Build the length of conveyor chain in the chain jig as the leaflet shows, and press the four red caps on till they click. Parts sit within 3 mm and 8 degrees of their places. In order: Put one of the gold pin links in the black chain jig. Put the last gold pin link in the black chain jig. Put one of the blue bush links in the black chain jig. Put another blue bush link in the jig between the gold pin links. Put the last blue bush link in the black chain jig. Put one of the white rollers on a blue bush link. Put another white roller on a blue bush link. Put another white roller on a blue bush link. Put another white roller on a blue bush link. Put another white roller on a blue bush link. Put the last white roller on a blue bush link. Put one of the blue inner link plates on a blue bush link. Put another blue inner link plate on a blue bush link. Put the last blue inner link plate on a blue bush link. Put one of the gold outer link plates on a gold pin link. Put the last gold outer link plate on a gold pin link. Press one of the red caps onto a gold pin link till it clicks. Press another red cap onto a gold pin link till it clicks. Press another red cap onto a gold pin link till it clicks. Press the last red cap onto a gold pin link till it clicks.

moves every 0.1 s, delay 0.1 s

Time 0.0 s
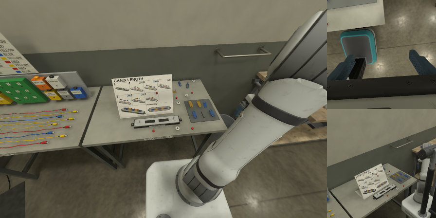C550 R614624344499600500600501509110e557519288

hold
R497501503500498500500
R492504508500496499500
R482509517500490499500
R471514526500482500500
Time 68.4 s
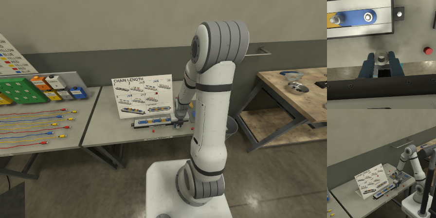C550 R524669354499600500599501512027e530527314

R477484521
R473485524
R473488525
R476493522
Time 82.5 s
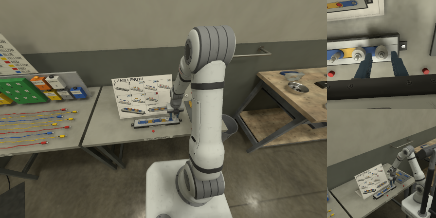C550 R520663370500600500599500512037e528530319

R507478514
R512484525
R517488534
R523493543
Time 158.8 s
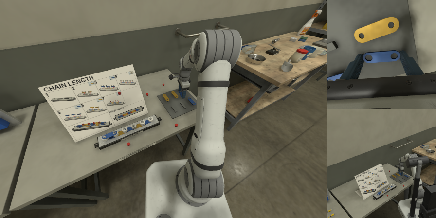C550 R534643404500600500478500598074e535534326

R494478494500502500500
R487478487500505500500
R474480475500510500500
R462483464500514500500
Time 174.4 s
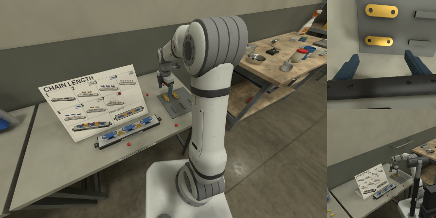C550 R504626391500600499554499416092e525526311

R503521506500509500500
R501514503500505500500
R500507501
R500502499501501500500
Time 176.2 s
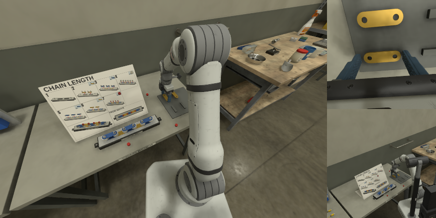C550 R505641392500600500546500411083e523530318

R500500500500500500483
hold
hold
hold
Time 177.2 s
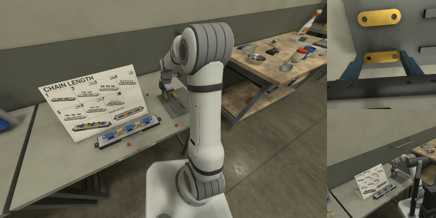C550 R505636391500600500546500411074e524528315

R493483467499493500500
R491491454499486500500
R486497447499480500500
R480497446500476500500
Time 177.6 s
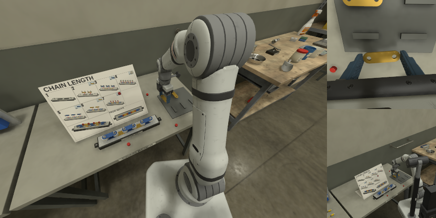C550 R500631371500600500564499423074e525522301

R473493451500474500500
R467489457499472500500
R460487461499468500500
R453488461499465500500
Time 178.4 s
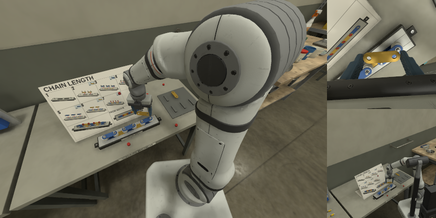C550 R468625340501600500600499500074e522517282

R449499463500468500500
R451501465499473501500
R459505471499480501500
R468509478499486501500
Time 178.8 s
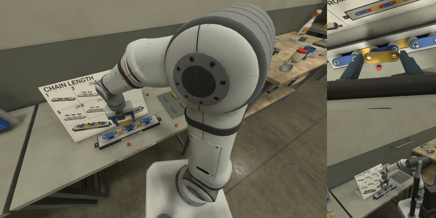C550 R448626325501600500592499540074e515518282

R480510487500491500500
R490510493500495500500
R496505497
hold
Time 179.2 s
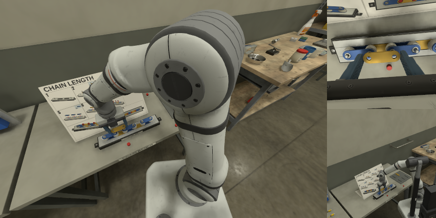C550 R444629322501600500589500546074e510520282

hold
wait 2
R500501500
R500501500500499500500
R500502500
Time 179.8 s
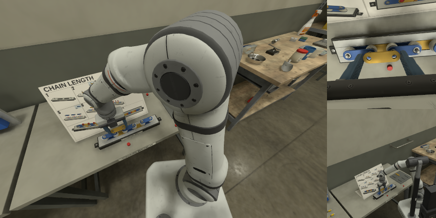C550 R444629322500600500589500546074e510520283

R500504500
R500506500
R500506500
R500505500
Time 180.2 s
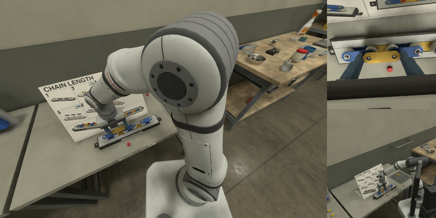C550 R444631322501600500589500546074e509520283

R500505500
R500504500
hold
hold
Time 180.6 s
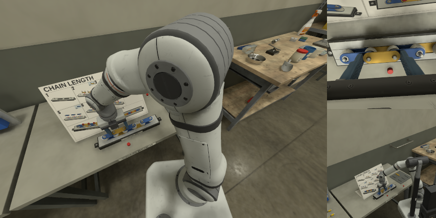C550 R444633322500600500589500546074e508520284

R500500500500500500510
R500500500500500500509
hold
hold
hold
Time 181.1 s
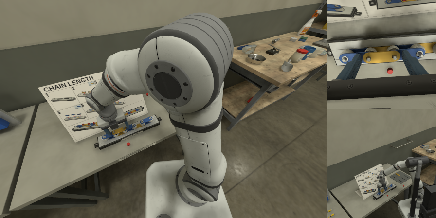C550 R444633322500600500589500546083e508520284

hold
R500492500
R501485501499499500509
R507480507499497501500
R515482515500494500500
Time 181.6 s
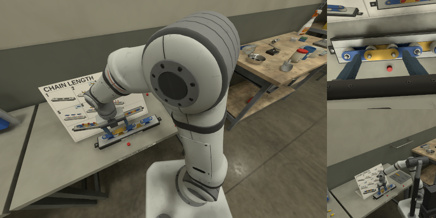C550 R445627324500600499587501549088e511519283

R528486528500488500500
R539491539500483500500
R547496546500478500500
R549499548500473499500
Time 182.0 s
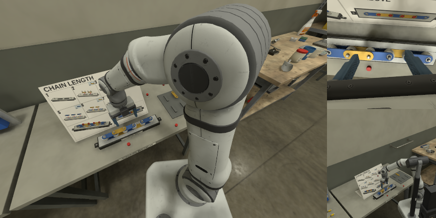C550 R461624339499600499572501570092e518518284

R549501548501470499500
R549502549501468499500
R549503549501467499500
R549503549500467499500
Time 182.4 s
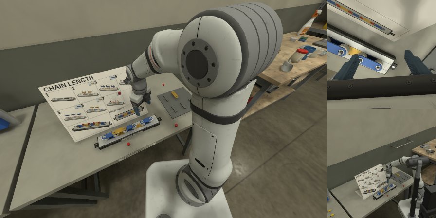C550 R481624359500600499534501594092e521519290

R549503549500467499500
R549503549501467499500
R549504548501467499500
R549505548501469499500
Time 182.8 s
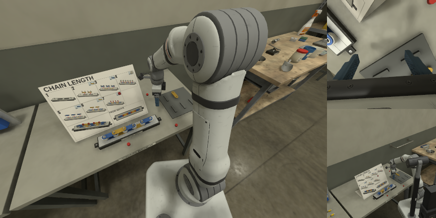C550 R500626379500600499489501599092e524522301

R548506547500473500500
R545508545500477500500
R538510538501482499500
R530511530501487499500
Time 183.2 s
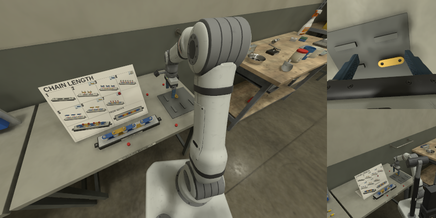C550 R517629395500600499460501592092e528527314

R518511519501492499500
R510510510501495500500
R503506504
R501502501
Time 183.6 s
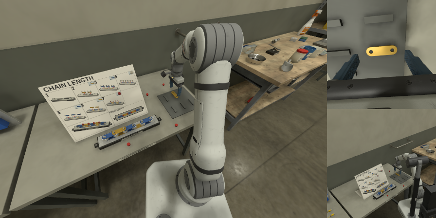C550 R521632400500600500454500589092e530530319

hold
hold
hold
R500504500
R500509500
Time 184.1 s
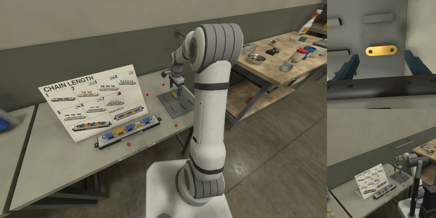C550 R521633400500600500454500589092e530530319

R500516500
R500519500500500500491
R500516500
R500510500
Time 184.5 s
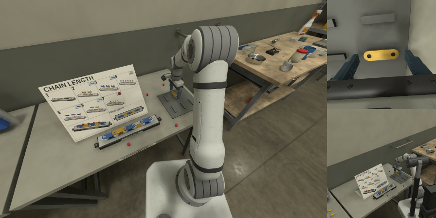C550 R521640400500600500454500589083e530531322

hold
hold
hold
R500500500500500500483
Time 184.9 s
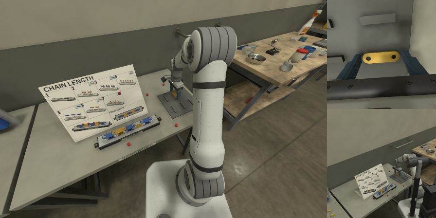C550 R521641400500600500454500589083e530532322

hold
hold
hold
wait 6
R500495500
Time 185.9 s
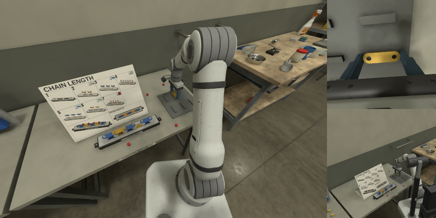C550 R521641400500600500454500589074e530532322

R499488498500501500500
R493483492500504500500
R486482483500509500500
R476483471500516500500
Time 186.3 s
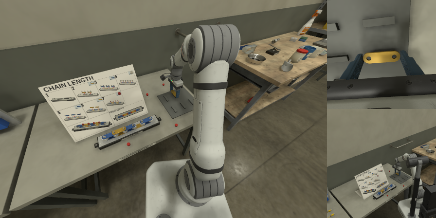C550 R517634395500600500462500593074e529529318

R469485461499522500500
R463487455499528500500
R461490454500532500500
R460491453500536500500
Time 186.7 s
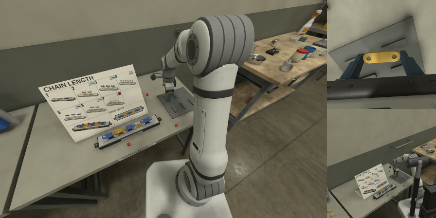C550 R502630377501600500502500600074e525523304

R460492452500537501500
R460493453499538501500
R460493453499538501500
R460494452499538501500
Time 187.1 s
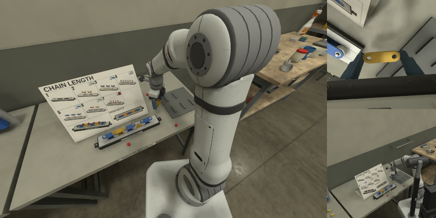C550 R488627360501600500547500588074e524519291

R460495452500536501500
R462497454500531501500
R464499458499526501500
R470502465499520501500
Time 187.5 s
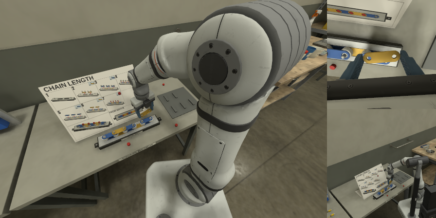C550 R471626340500600500583500556074e523517282

R477505472499514500500
R485507482499509500500
R492507491
R497505497500502501500
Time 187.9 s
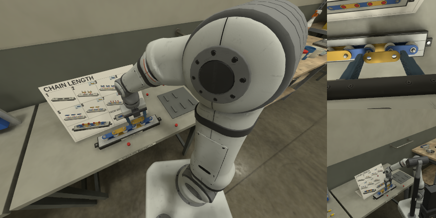C550 R466628333500600499589500546074e522517281

hold
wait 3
R500500500
R499501501
R499503501500499500500
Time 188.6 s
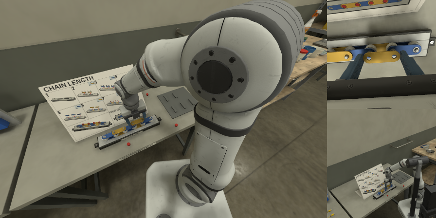C550 R466629333500600500589500545074e521517281

R500505500
R500506500
R500506500
R500506500
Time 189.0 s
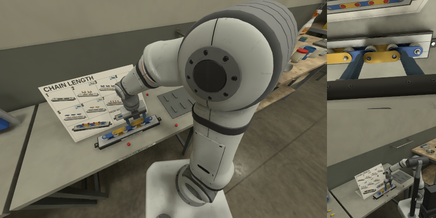C550 R466631333500600499589500546074e520518282

R500505500
R500503500
hold
hold
